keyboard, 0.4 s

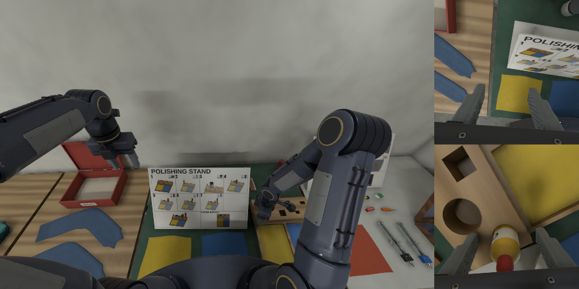R 199 744 306, 0 100 0, -36 0 -93, 75. L -297 430 336, 0 100 0, 100 0 7, 55. Base. Camera 812, 0 71 71, 100 0 0

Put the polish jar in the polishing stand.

R> d8 r59 w6 k1 q1
